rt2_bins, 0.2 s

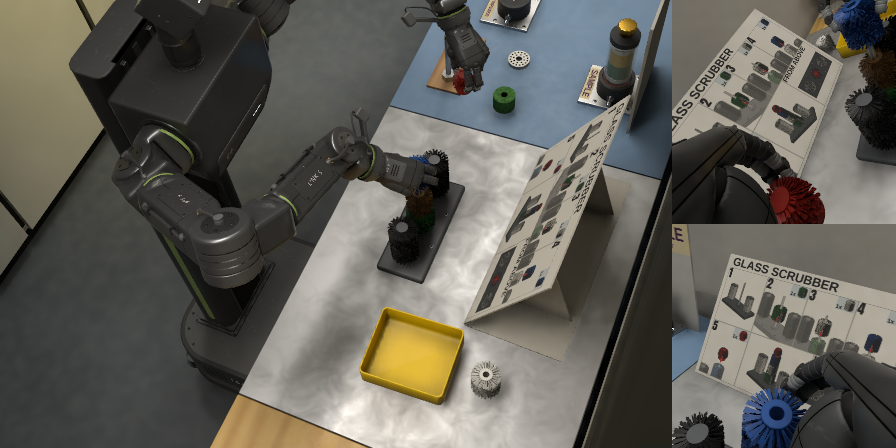R 465 39 209, 0 50 -87, 100 0 0, 43, tips 13 10 105, 20 66 105, 5 65 105, -9 36 47, -18 35 43. L 468 277 202, 0 0 -100, -80 60 0, 34, tips 13 -14 104, 20 -61 105, 6 -61 105, -9 -36 47, -18 -35 42. Base. Camera 889 -799 1555, -32 43 -84, 90 42 -13

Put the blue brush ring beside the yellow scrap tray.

0 128 128 132 128 128 128 166 128 128 128 128 128 128 128 128 128 128 128 128 128 128 128 128 128 128 128 128 128 194 128 128 128 128 128 128 128 128 128 128 128 128 128 128 128 128 128 128
